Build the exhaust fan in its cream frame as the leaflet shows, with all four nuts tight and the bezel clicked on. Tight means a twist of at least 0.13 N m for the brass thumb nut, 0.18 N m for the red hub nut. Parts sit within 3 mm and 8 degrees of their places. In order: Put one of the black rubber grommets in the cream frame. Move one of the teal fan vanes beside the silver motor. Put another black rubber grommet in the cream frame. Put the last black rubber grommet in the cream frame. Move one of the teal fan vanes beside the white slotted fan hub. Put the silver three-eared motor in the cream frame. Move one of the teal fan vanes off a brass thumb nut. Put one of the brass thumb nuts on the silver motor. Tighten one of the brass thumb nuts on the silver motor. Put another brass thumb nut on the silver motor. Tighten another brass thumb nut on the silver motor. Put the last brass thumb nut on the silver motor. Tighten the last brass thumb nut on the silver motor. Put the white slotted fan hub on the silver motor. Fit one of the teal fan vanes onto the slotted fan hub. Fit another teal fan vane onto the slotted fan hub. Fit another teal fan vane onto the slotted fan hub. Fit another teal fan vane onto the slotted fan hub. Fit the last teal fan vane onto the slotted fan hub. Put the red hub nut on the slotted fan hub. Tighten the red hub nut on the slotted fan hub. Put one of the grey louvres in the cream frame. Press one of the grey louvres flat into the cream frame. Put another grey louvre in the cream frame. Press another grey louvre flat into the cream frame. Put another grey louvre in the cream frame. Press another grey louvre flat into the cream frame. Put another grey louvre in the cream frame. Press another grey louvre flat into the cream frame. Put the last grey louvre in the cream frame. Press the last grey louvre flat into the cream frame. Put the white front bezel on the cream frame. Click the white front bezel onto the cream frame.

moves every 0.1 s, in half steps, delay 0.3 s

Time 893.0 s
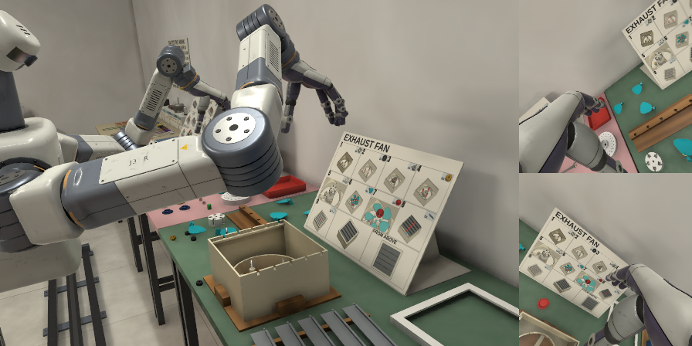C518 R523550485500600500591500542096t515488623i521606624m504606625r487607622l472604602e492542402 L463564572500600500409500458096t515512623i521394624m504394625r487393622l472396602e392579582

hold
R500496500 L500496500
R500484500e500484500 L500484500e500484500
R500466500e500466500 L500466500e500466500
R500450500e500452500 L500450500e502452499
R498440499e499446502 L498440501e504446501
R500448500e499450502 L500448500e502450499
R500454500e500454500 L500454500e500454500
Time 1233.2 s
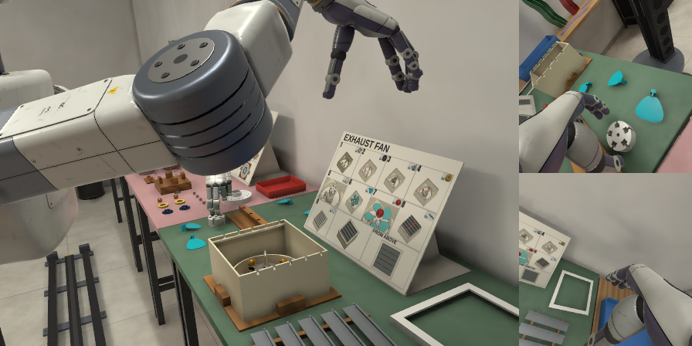C518 R539525422500600500598500519096t515488623i521606624m504606625r487607622l472604602e489517348 L455626573500600500497500600068t515495624i524412626m507412626r490460566l479461560e393546565

L497524497
L495536495
L498536499
L498532501
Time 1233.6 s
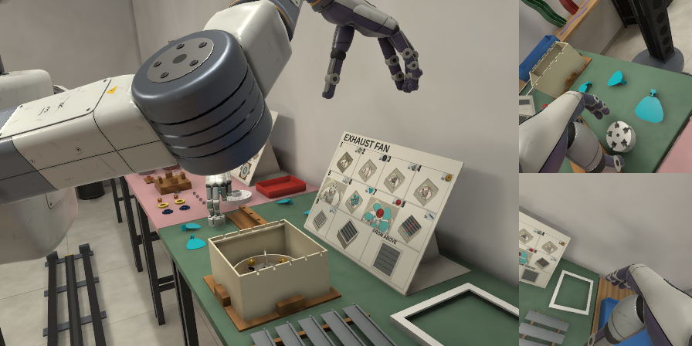C518 R539525421500600500598500519096t515488623i521606624m504606625r487607622l472604602e489517348 L455626573500600500497500600068t515495624i524412626m507412626r490460566l479461560e393546565

L500524500
L500516500
hold
L500502500
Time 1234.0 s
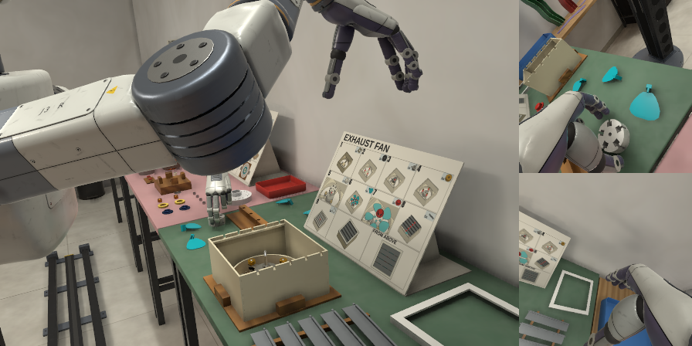C518 R539525422500600500598500519096t515488623i521606624m504606625r487607622l472604602e489517348 L455633572500600500497500600068t515495624i524412626m507412626r490460566l479461560e395549565

hold
hold
Lt500495500i500504500m500505500
hold
Lm500505500
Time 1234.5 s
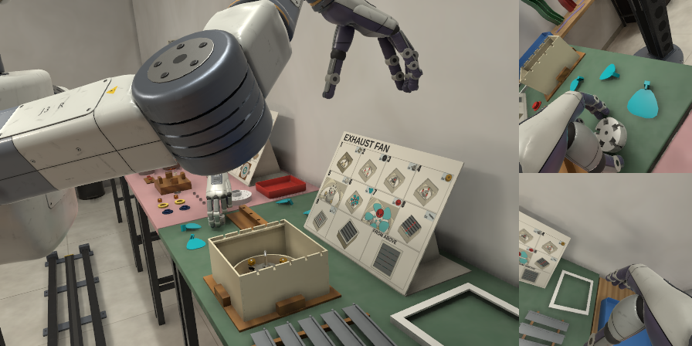C518 R539525422500600500598500519096t515488623i521606624m504606625r487607622l472604602e489517348 L455635572500600500497500600068t515495624i524412626m507412626r490460566l479461560e395550564

Lt500496500i500504500m500505500
Lt500496500i500504500m500505500
Lt500496500i500505500m500506500
Lt500496500i500505500m500506500
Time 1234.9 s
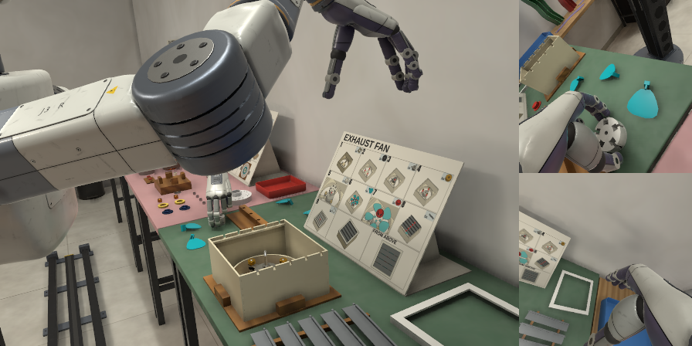C518 R539525422500600500598500519096t515488623i521606624m504606625r487607622l472604602e489517348 L455635572500600500497500600059t515490624i524416626m507417626r490460566l479461560e395550564

Lt500496500i500505500m500506500
Lt500501500i500506500m500501500
Li500506500m500500499
Lt500499500i500501500m500502499
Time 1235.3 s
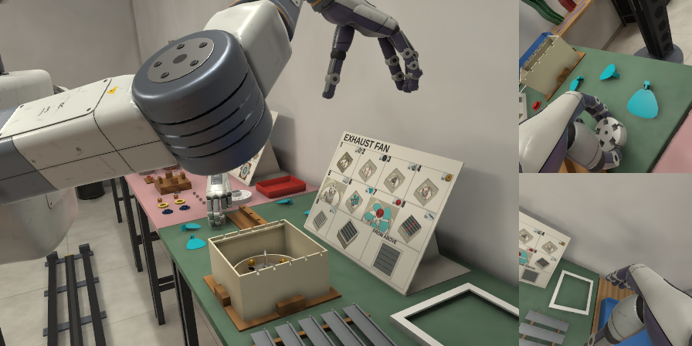C518 R539525422500600500598500519096t515488623i521606624m504606625r487607622l472604602e489517348 L455635572500600500497500600050t515487624i524421626m507423626r490460566l479461560e395550564

Lt501490499i499502499m500505499r500499499l500500499
Lt501483498i499505499m499508498r500500497l500500497
Lt501480497i499508498m499509498l501500497
Lt501482497r500500497
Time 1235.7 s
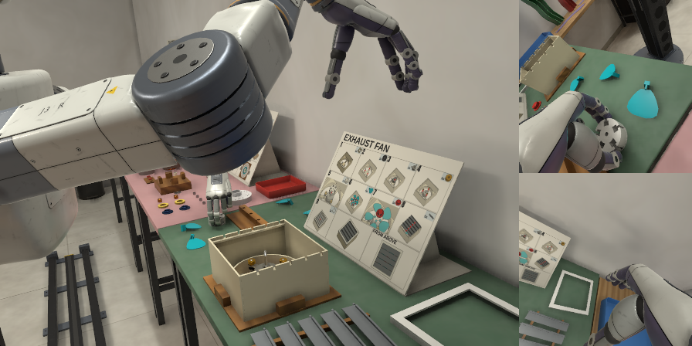C518 R539525422500600500598500519096t515488623i521606624m504606625r487607622l472604602e489517348 L455635572500600500497500600049t515488625i524425626m507424625r490460566l479461560e395550564

L500498500t501482497i499510498m500511497r500500497l501499497
L500490500r500500497
L501480496r500500497l500500498
L507468480499496498500r500500497l500500498
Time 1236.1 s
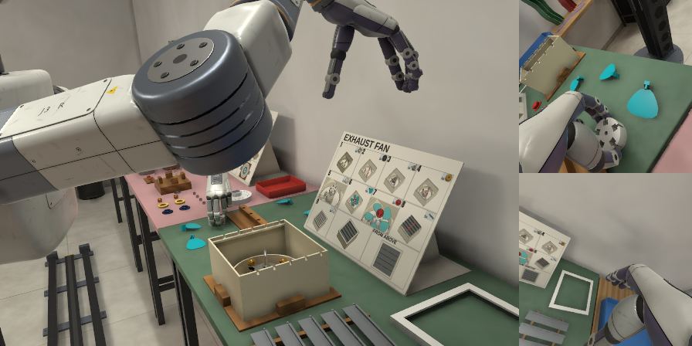C518 R539525422500600500598500519096t515488623i521606624m504606625r487607622l472604602e489517348 L455635572500600500497500600045t515485624i524426625m506425625r490460563l479461557e395550564

L517460461499492498500
L527450435500486500500
L534444417500480500500r499499498l500499499
L538440406500478500500
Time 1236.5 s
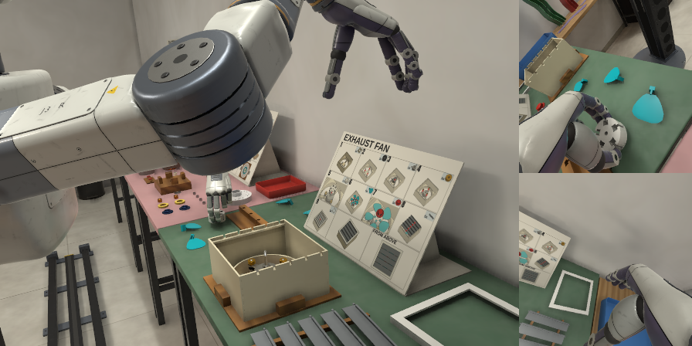C518 R539525422500600500598500519096t515488623i521606624m504606625r487607622l472604602e489517348 L455631570500600500496500600045t515486624i524426625m506425625r491460559l479460553e393548565

L539440403498478501500
L539442403498478501500t500481497r500498499l500499499
L539444403498476499500
L540450401499476498500
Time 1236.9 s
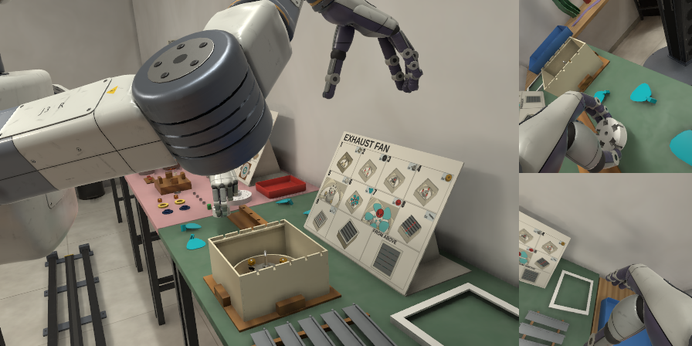C518 R539525421500600500598500519096t515488623i521606624m504606625r487607622l472604602e489517348 L462620554500600501483499599045t515486624i524426625m506425625r490460557l479459552e388543566

L540456399498476499500
L543462394498476501500e525502500
L543468394498476501500e537500499
L544476391500476500500e545508497
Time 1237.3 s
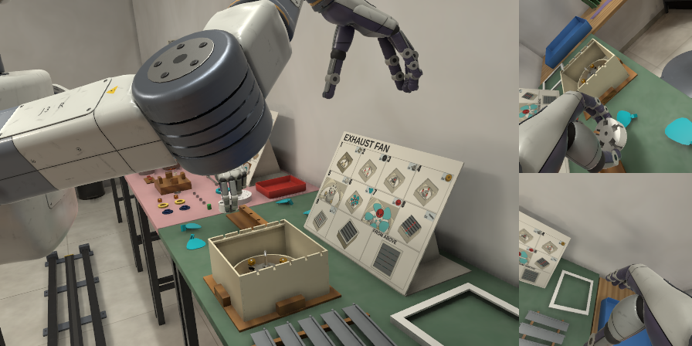C518 R539525422500600500598500519096t515488623i521606624m504606625r487607622l472604602e489517348 L470610535500600501468499595045t514486624i524426625m506425625r490458556l478459551e387541566

L544482390499474498500e552518493
L543490388498474499500e560518491
L543494388498474499500e571518486
L544500390500474500500e581524479
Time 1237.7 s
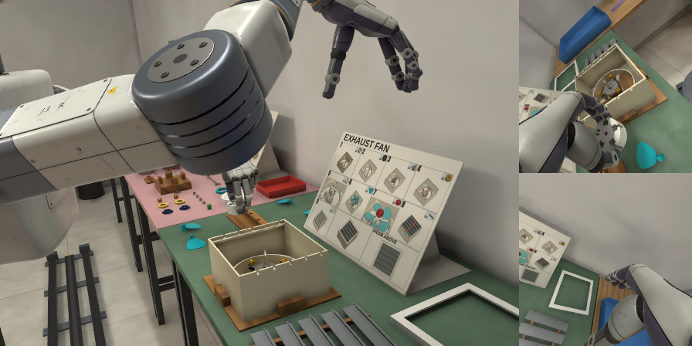C518 R539525422500600500598500519096t515488623i521606624m504606625r487607622l472604602e489517348 L478604514500600501453500588045t514486624i524426625m506425625r490458556l478459551e394542566

L544504390500474500500e588530471
L543508394500476500500e588532465
L541514403498478499500e583532460
L526530433499484498500e556530469
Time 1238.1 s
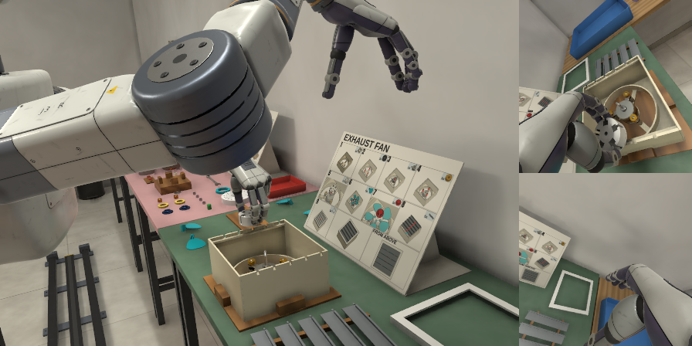C518 R539525422500600500598500519096t515488623i521606624m504606625r487607622l472604602e489517348 L487603492500600500438500579045t514486624i524426625m506425625r490458556l478459551e408546563

L512540468
L502532493500496500500
hold
hold
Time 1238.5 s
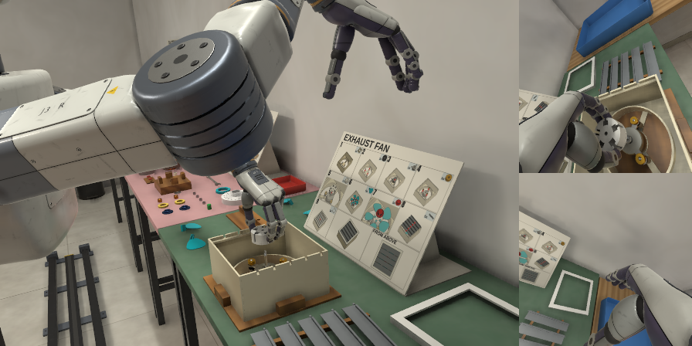C518 R539525421500600500598500519096t515488623i521606624m504606625r487607622l472604602e489517348 L494607476501600500429500570045t514486624i524426625m506425625r490458556l478459551e423552556

hold
hold
hold
L500508500502502499500
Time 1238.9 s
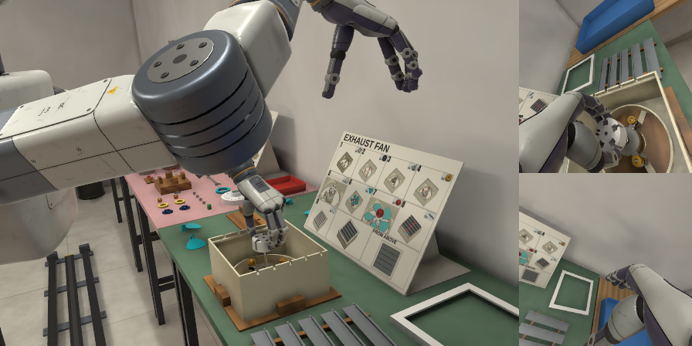C518 R539525422500600500598500519096t515488623i521606624m504606625r487607622l472604602e489517349 L494610475500600500428500569045t514486624i524426625m506425625r490458556l478459551e424554555

L499516498
L501518498
L502516499
L500516500
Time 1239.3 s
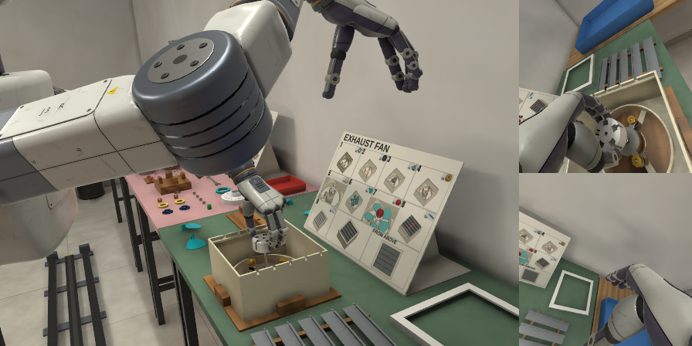C518 R539525422500600500598500519096t515488623i521606624m504606625r487607622l472604602e489517349 L494611475501600501429500570045t514486624i524426625m506425625r490458556l478459551e424554555

L498520501t502481497i499508499r500499499
L500520500
L500518500
L500518500
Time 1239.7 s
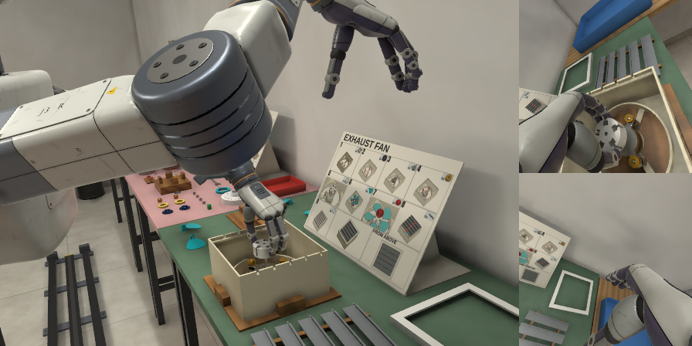C518 R539525421500600500598500519096t515488623i521606624m504606625r487607622l472604602e489517349 L494614475501600501429500570045t514486624i524426625m506426625r490458556l478459551e424556555

L500518500
L500520500
L500518500
L500512500
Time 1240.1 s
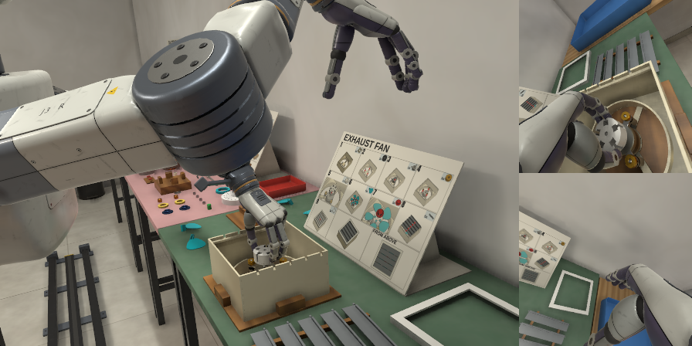C518 R539525421500600500598500519096t515488623i521606624m504606625r487607622l472604602e489517348 L494618475501600501429500570045t515486624i524426625m506426625r490457556l478459551e424557554

hold
hold
Lt500486498i499506499m500508498
Lt500495500i500502500m500503500
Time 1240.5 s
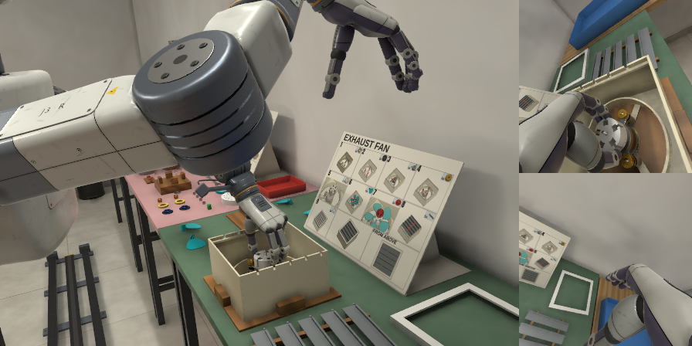C518 R539525422500600500598500519096t515488623i521606624m504606625r487607622l472604602e489517348 L494621475501600501429500570045t515486624i524426625m506426625r490457556l478459551e424559554

Lt500501500i500499500m500499500
Lt500503500i500497500m500497500
Lt500505500i500495500m500495500
Lt500508500i500488500m500489500r500502504l500500503
Lt500504500i500491500m500492500r500501504l500501503
